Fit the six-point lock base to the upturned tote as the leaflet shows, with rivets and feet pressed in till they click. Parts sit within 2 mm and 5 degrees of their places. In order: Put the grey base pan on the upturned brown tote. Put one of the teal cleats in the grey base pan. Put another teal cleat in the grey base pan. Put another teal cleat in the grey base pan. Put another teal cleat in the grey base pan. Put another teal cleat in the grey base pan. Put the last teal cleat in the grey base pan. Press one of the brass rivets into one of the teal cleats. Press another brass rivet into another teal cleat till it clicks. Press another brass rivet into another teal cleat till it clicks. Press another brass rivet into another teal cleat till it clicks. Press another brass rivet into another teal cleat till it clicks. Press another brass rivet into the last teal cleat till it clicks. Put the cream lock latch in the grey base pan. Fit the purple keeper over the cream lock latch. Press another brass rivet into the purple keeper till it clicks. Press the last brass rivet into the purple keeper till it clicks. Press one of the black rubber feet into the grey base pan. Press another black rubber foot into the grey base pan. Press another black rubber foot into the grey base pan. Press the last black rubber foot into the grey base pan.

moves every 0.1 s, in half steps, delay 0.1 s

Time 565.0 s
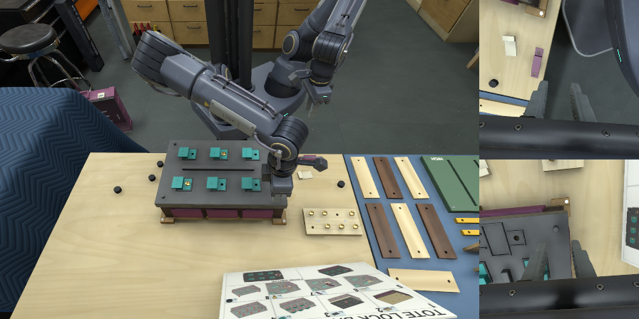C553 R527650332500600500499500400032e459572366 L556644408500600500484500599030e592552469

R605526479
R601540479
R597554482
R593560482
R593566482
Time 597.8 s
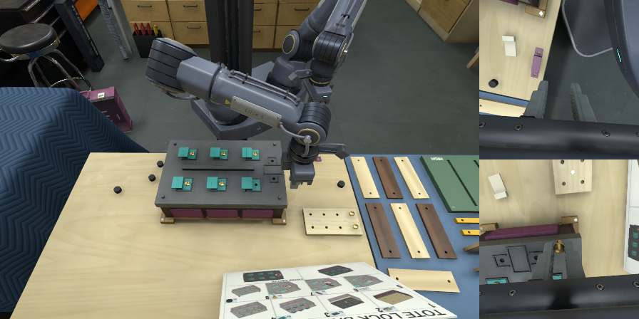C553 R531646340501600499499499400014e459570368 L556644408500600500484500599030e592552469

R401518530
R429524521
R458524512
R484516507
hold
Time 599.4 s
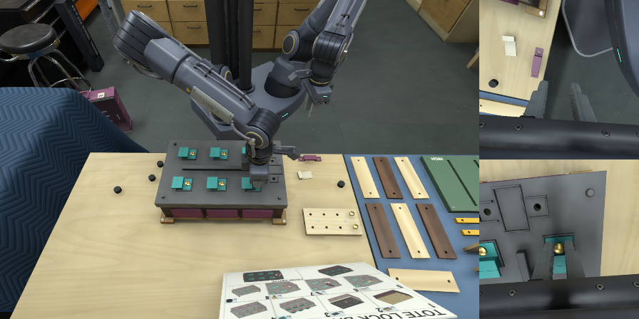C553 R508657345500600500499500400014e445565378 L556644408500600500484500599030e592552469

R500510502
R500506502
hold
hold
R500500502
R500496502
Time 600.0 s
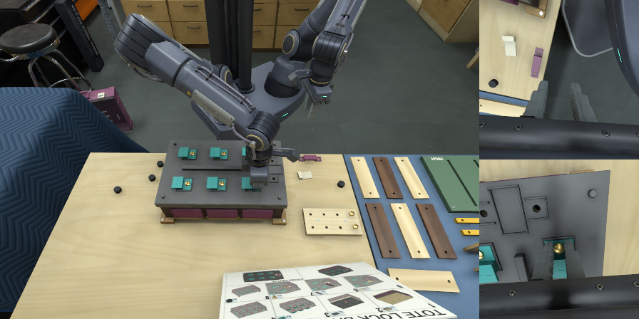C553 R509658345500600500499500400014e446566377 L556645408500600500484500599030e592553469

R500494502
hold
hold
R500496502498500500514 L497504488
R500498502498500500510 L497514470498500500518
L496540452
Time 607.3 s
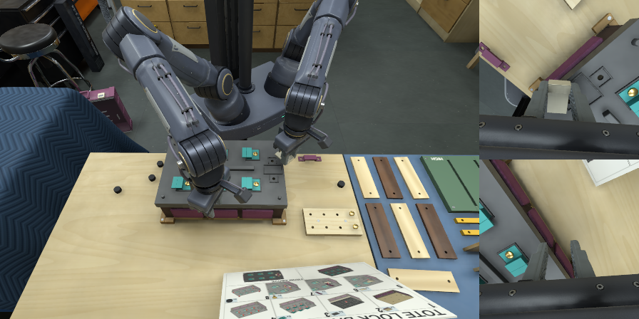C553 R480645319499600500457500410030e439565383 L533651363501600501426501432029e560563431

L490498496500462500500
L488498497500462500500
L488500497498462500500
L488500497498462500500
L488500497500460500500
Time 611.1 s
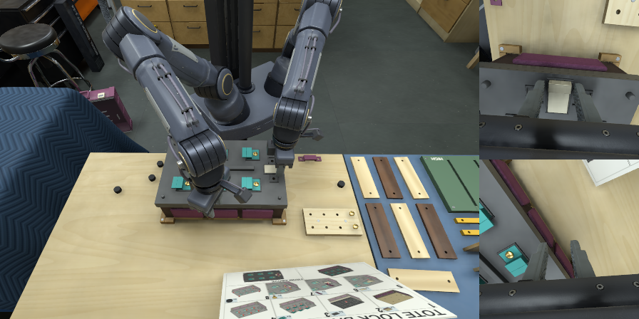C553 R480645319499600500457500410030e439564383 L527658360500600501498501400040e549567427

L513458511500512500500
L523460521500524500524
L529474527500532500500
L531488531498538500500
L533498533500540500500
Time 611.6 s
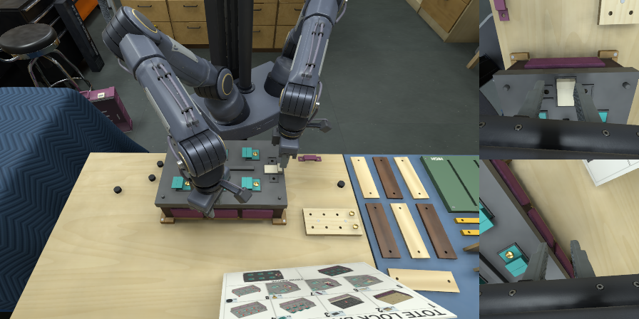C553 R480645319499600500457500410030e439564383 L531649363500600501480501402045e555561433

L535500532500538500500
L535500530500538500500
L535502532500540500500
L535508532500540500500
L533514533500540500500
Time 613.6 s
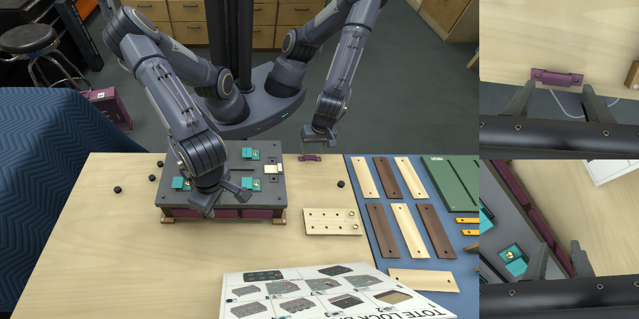C553 R480645319499600500457500410030e439565383 L564681393500600500400500498064e584563439

hold
L500498502500500500500
hold
hold
L500514502
L500528500e503518480
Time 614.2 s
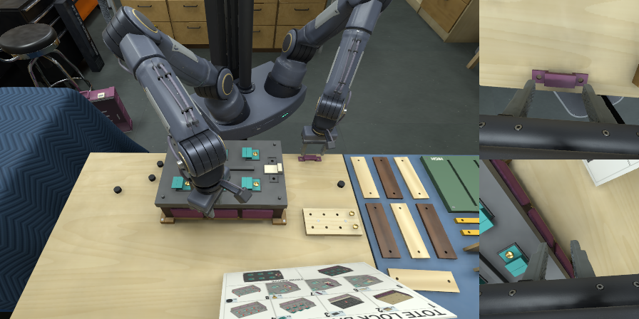C553 R480645319499600500457500410030e439565383 L565684394500600500400500501064e585564438

L498532500e501520478
L498524502e499514482
L500514502e498508490
L500508502498500500460e500504494
L500504502498500500460
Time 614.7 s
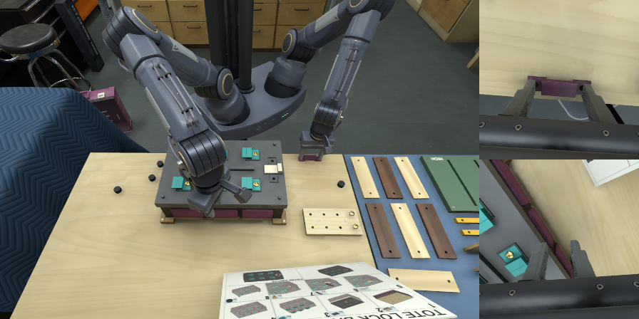C553 R480645319499600500457500410030e439565383 L565690393500600500400500501064e585567434

L500502502500500500460
hold
hold
L500498504500500500460
L500498504498500500490
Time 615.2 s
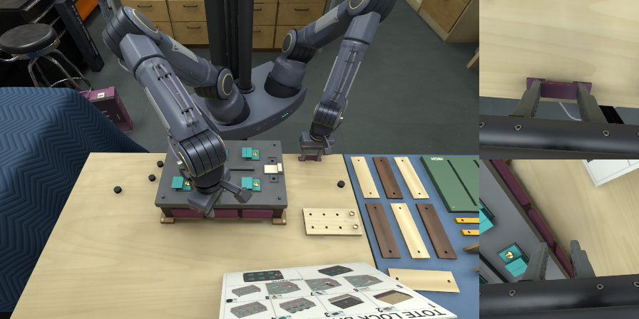C553 R480645319499600500457500410030e439565383 L565691393500600500400500501047e585568433

L500498502498500500490
L500498502500500500490
hold
hold
L496472498500494500500
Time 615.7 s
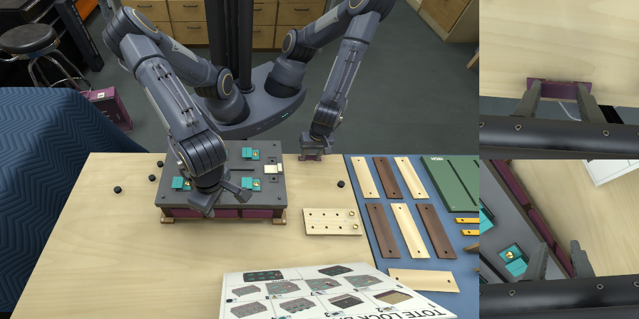C553 R480645319499600500457500410030e439565383 L565691393500600500400500501047e585567434

L488444493500486500500
L477428483500476500500
L469430477500468500500
L465430476500464500500
L465432476500464500500
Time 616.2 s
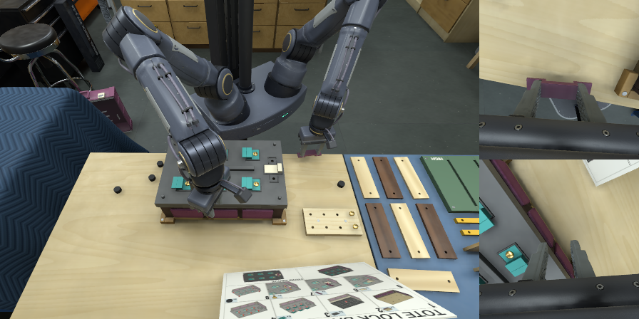C553 R479645319499600500457500410030e439565383 L559676389500600500402500482047e580560440

L465430476500462500500
L465432476500462500500
L467432475500462500500
L467434475500464500500
L465440474500464500500
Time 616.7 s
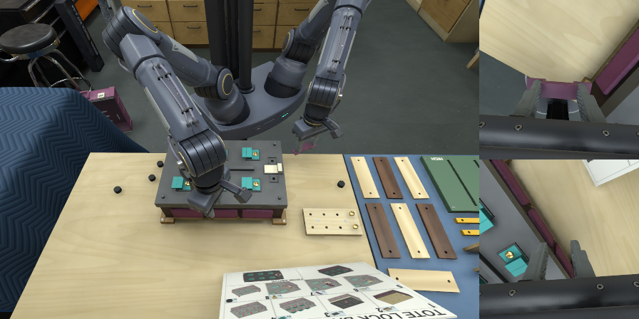C553 R480645319499600500457500410030e439565383 L550658382500600500414500450047e572556444

L465452476500464500500
L465468476500462500500
L465480476498462500500
L465488476498462500500
L467492475498464500500
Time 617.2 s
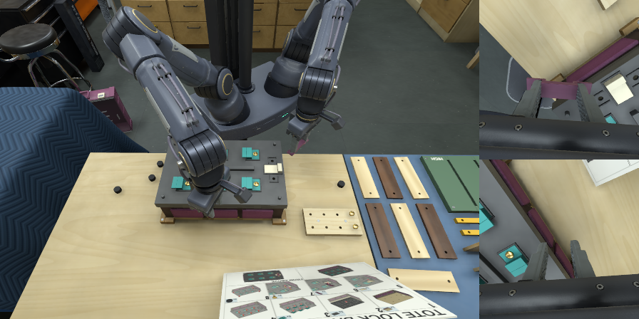C553 R480645319499600500457500410030e439565383 L542649375500600500433501426047e566556442

L465496476500464500500
L465498476500464500500
L465498476498464500500
L465500476498464502500
L467506475500462502500
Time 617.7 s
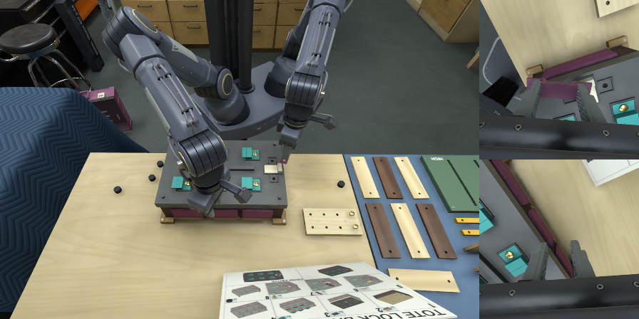C553 R480645319499600500457500410030e439565383 L532648367501600500464500407047e555560435

L467510475500462500500
L467512477500464500500
L469514479498468500500
L479518485498478500500
L488520493498488500500
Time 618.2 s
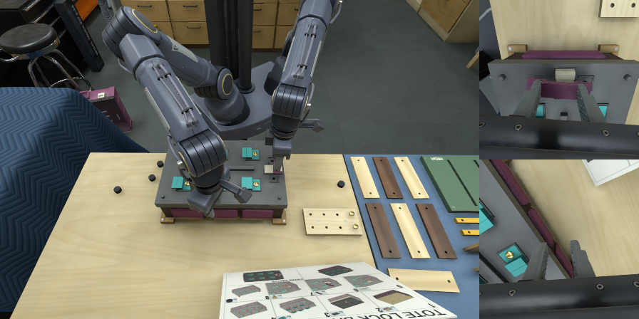C553 R479645319499600500457500410030e439565383 L524652361500600500494500400047e547565430

L496512498500494500500
L498504502
hold
hold
L502506502
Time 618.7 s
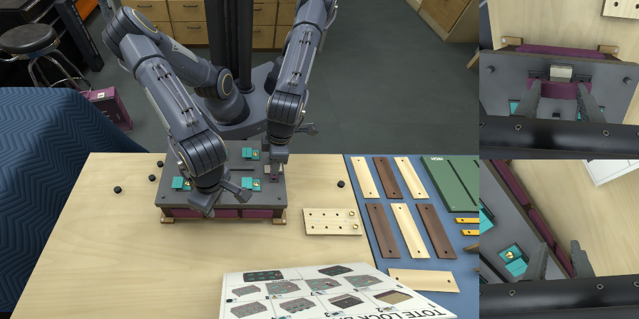C553 R480645319499600500457500410030e439564383 L523654360500600500499500400047e546566429

L502512502
L502514504
L500510504
L500510502
L500510502
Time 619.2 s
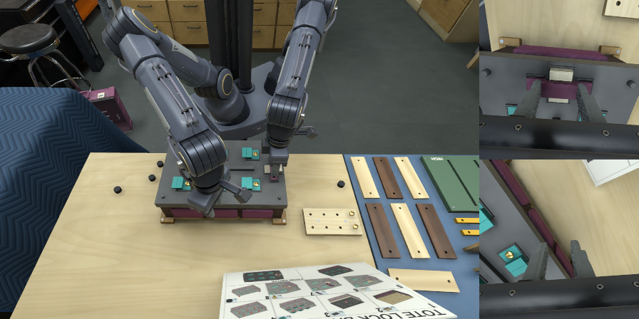C553 R480645319499600500457500410030e439565383 L523657360500600500498500400047e546567428

hold
hold
hold
L500498504500500500514
L500496504500500500509
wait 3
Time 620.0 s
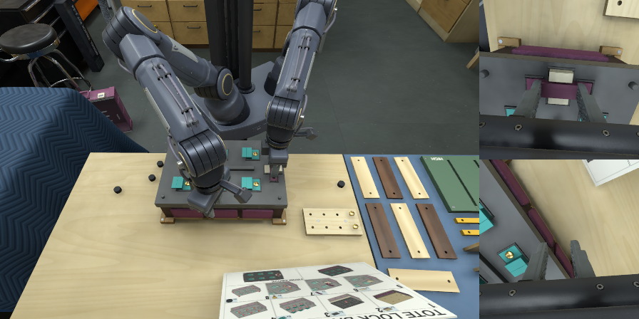C553 R480645319499600500457500410030e439565383 L523658360500600500499500400047e546567427

R504496504500502500500 L502496502
R524490503500508500500 L502482502
R548484502500514500500 L504468506
R578496503500522500500 L521458525500504500500e525474523
R598512504498530500500 L544458546500506500500
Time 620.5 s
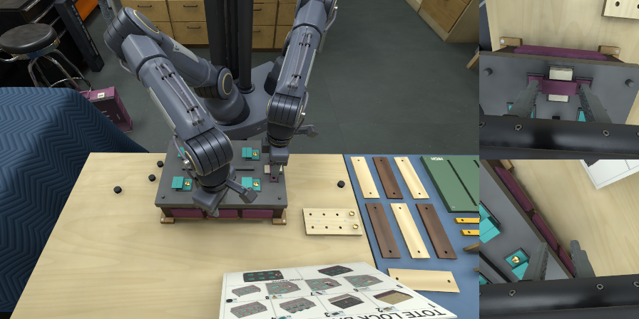C553 R486643319500600500450500413030e442565379 L523654360500600500498500400056e548564430

R610522503498532500500 L563470563500510500500
R612522503500534500500 L571480575500512500500
R610524503500534500500e560534445 L578486581500512500500
R610524503500534500500e564534449 L578486581500512500500
R608526503500534498500e570534453 L576486581500512500500
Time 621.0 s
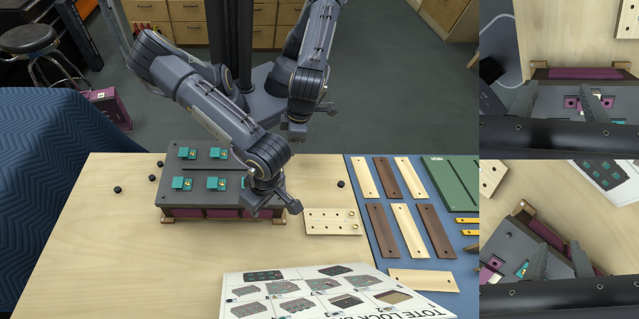C553 R514649320499600500427499431030e457572366 L540648378500600500489500401056e562552447

R610528503498534498500e576532459 L576486581500512500500
R606534503498532500500 L576488581500512500500
R606538503500532500500 L576486581502512500500
R604540501500532500500 L573488575502512500500
R606544503498532498500 L567490569500510500500
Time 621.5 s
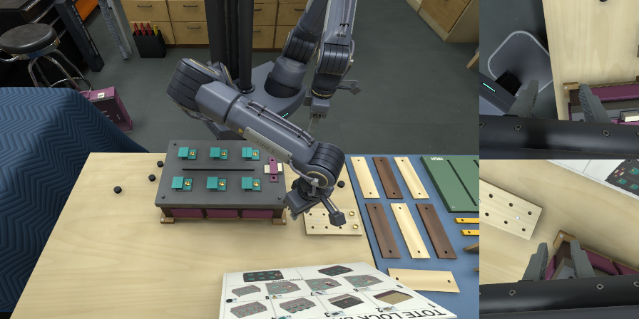C553 R542658320499600501410499456030e479582357 L559644398499600500478500402056e573546468

R604544503498530498500 L550498552500508498500
R602544503500530498500e596558488 L532504535
R600544500500530500500e596564496 L513504515502502500500
R600546502498532500500
R598542502498530500500
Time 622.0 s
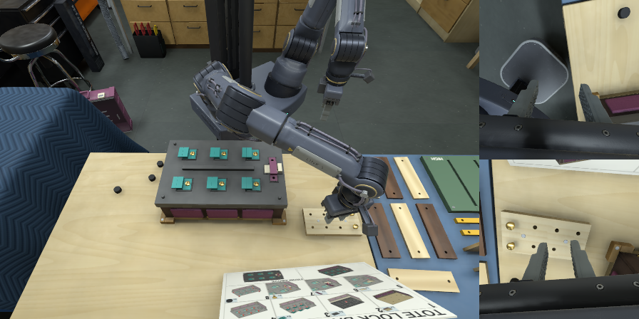C553 R570670321499600501402499483030e505596356 L569644408500600500473500404056e577545475

R590540502498528498500
R564534501498520498500
R536530500498510498500
R514516499500504498500
hold
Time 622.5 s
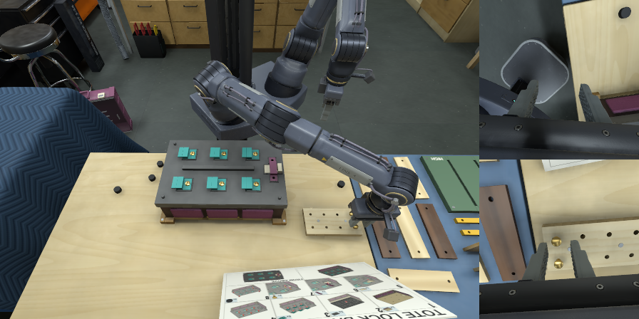C553 R587680321499600500400499501030e521609361 L569644408500600500473500404056e577545475

hold
hold
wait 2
R496498500 L496500500
hold
hold
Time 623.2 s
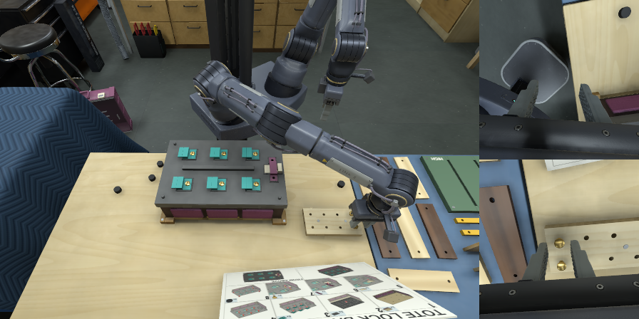C553 R587680321500600501400500501030e521609361 L569644408500600500473500404056e576545475

hold
R500514502498500500505
R500528504
R498526504
R498512502500500500479
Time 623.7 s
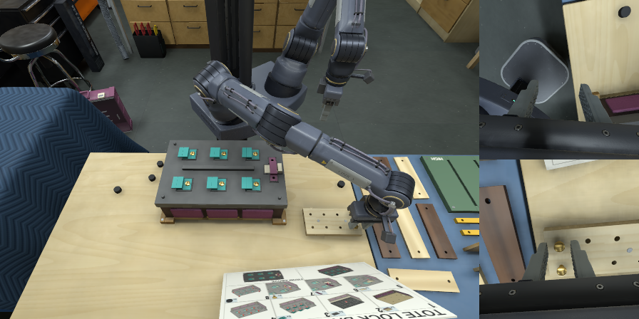C553 R587684321499600500400499501032e521610361 L569645408500600500473500404056e576545475

R498504502
R498502502
hold
hold
hold
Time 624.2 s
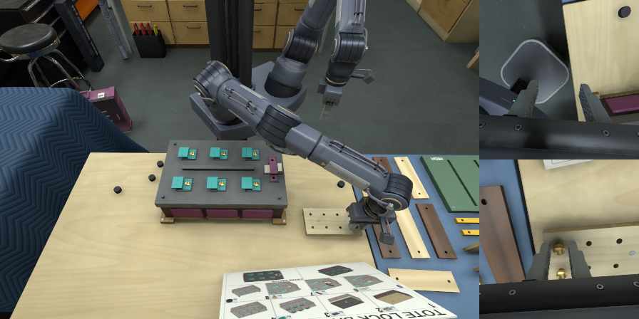C553 R587685321499600500400499501015e521611361 L569645408500600500473500404056e576545475

hold
hold
R498498502500500500494
R498498502500500500504
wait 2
R500482502
R500466502
R498446502
R492438504
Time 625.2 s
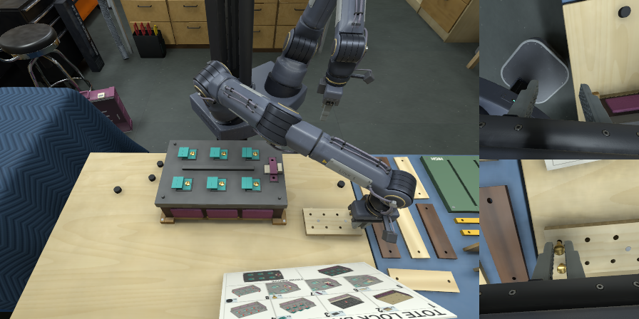C553 R587681321499600500400499501014e521609361 L569645408500600500473500404056e576545475

R471440515
R443448529e425432481
R420450536
R412450542
R408452544
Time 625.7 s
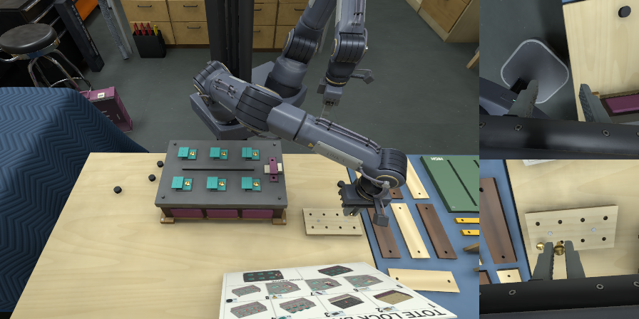C553 R575666327500600499400500501014e507594359 L568645408500600500473500404056e576546475

R406452546
R408452544
R408452544
R410452544e415446534
R408452546e416450542
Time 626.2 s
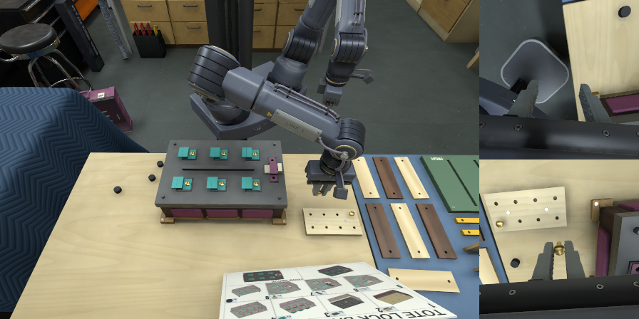C553 R548653338500600500400500501014e478571365 L568645408499600500473500404056e576546475

R408460544e420450550
R404468546e425450559
R408486544e433458559
R416502542e444468557
R447518528e469484529
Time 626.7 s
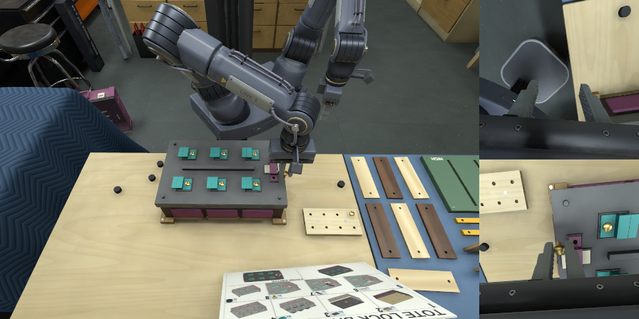C553 R525648349500600500400500501014e459559380 L568645408500600500473500404056e576546475

R479526513
R496520502
hold
hold
hold
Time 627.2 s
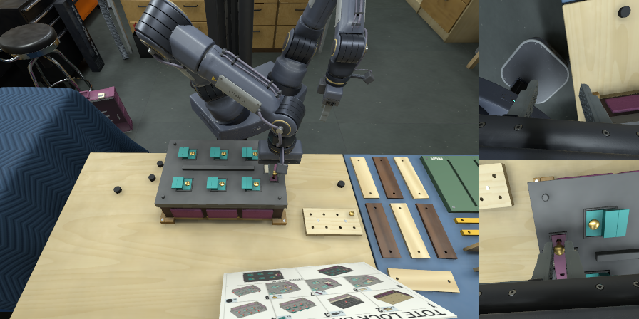C553 R522652350499600500400499501014e458559380 L568645408500600500473500404056e576546475

hold
hold
R500500502
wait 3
R500500502
R500502502
R500508502
R500512502
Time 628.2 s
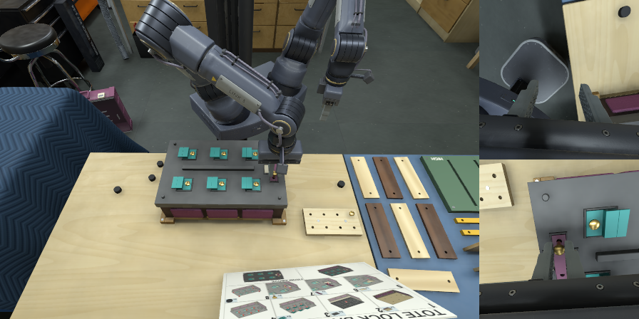C553 R522652350499600500400499501014e458560379 L568645408500600500473500404056e576546475

R500516502
R500518502
R500518504
R500518504
R500514502
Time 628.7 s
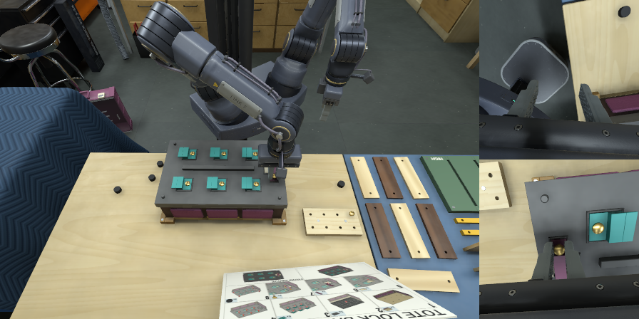C553 R522657350499600500400499501014e459561377 L568645408500600500473500404056e576546475

R500512500
hold
R500506502
hold
hold
R500500502
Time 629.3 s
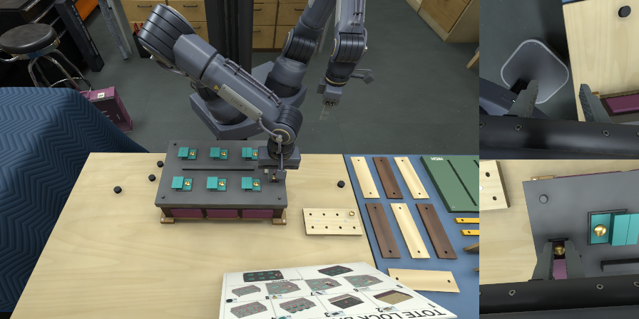C553 R522658350499600500400499501014e460561377 L568645408500600500473500404056e576546474

R500496502
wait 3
R500496502500500500515
R500498502500500500510
hold
hold
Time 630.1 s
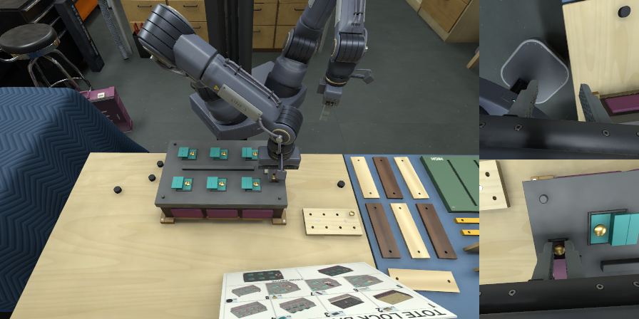C553 R522658350499600500400499501015e460561377 L568644408500600500473500404056e576546475

hold
R500496502
R498482502
R502468502
R522460497
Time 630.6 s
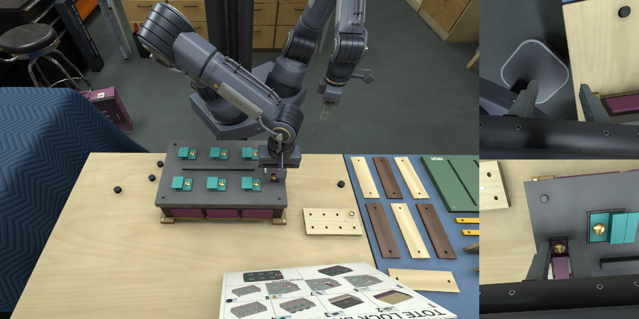C553 R522655350499600500400499501024e459560378 L568645408500600500473500404056e576546475

R548462490500500500508
R575480483
R591504478e564540443
R597524476e575550441
R593536476e580552448
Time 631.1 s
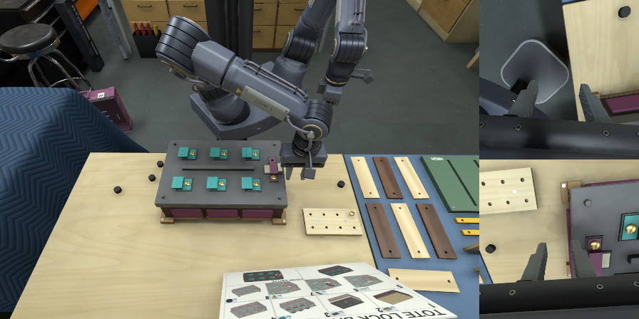C553 R541653345499600501400499501032e472567369 L568645408500600500473500404056e576546475

R591544478e582554456
R591550478e584558462
R589550478e585560470
R591552478e587564476
R589550478
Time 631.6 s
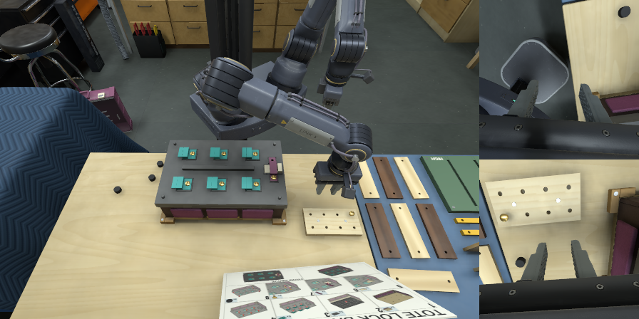C553 R563664340499600501400499501032e490579361 L568645408500600500473500404056e576546475

R587550476
R583548478
R577546481
R553536486
R530530491498500498500
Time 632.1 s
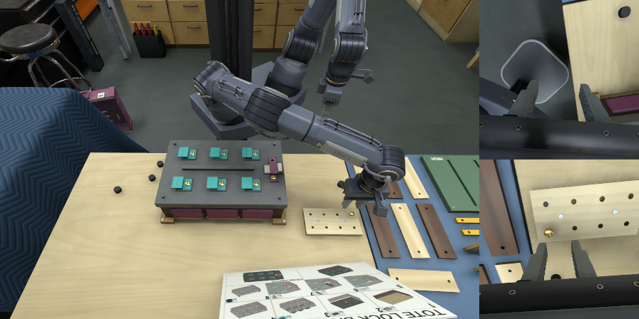C553 R586678335499600501400499501032e515599361 L569645408500600500473500404056e576546475

R510514496
hold
hold
R498500502
R498502502
R498514502
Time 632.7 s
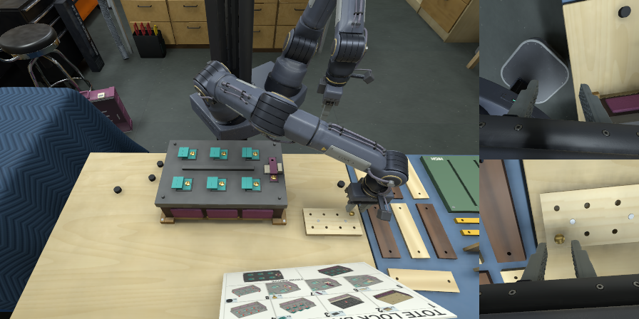C553 R588680334500600500400500501032e517601361 L569645408500600500473500404056e576546475

R496528500
R496526500
R498512502500500498477
R500502502
hold
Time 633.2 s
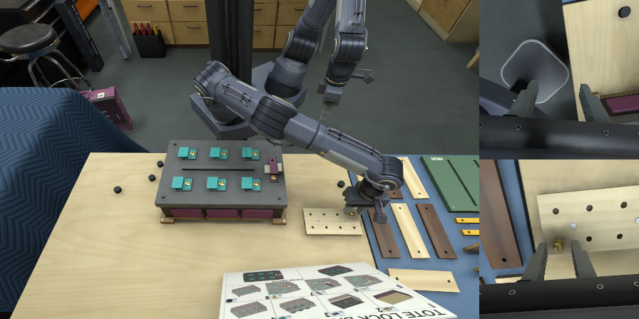C553 R587685334500600500400500501032e517603360 L569645408500600500473500404056e576546475

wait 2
R498498502
hold
R498498502500500500494
R498498500500500500504
hold
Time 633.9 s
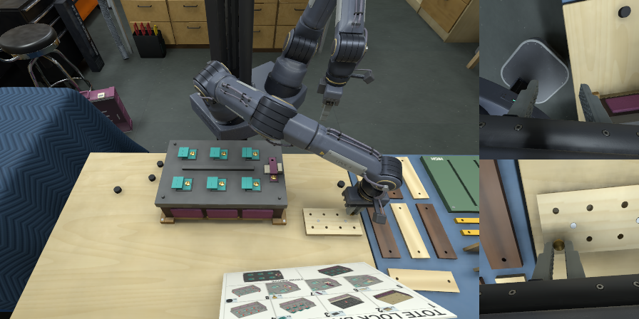C553 R587685334500600500400500501014e517603360 L569645408500600500473500404056e576546475

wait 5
R498498502
hold
hold
R498484502
R498466502
R498448502
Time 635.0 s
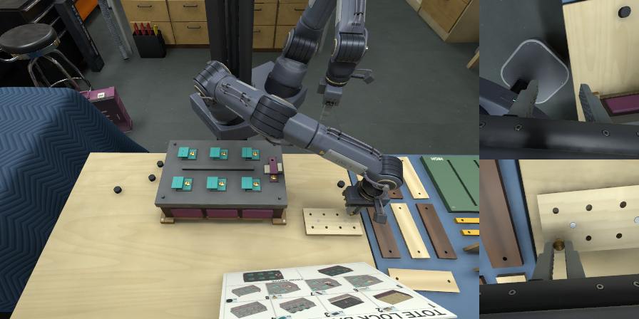C553 R587683334500600500400500501014e517602360 L569645408500600500473500404056e576546475

R494440506e490474504
R471438517e464456498
R441444533e436438495
R420448544e418428500
R412448550e412426508
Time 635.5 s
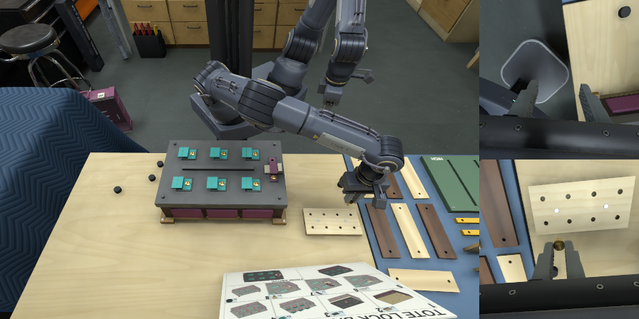C553 R577667339501600499400501501014e504587361 L568645408499600500473500404056e576546475

R410448552e415430514
R410450552e415434522
R408448554e413436532 L500500502
R408448554e416440540
R408448552e416442548
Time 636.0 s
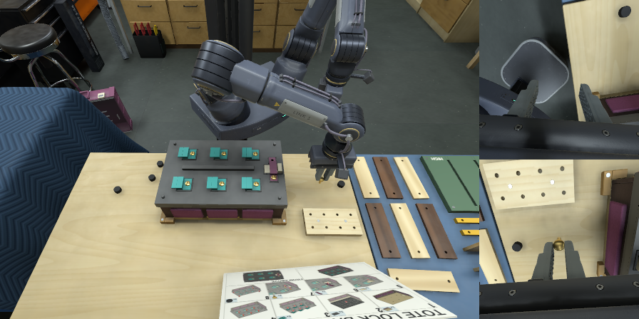C553 R553654352501600500400501501014e481569367 L569645408500600500473500404056e576546475

R408450552e418444556
R408456554e421448566
R408466554e423452573
R410490552
R418516548
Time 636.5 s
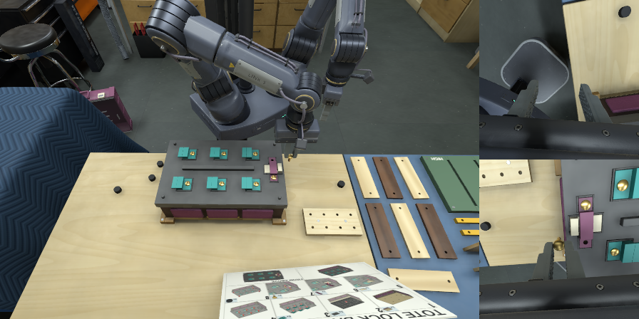C553 R529645365501600500400501501014e460556385 L568645408500600500473500404056e576546475

R445534532
R477534515
R496522504
hold
hold
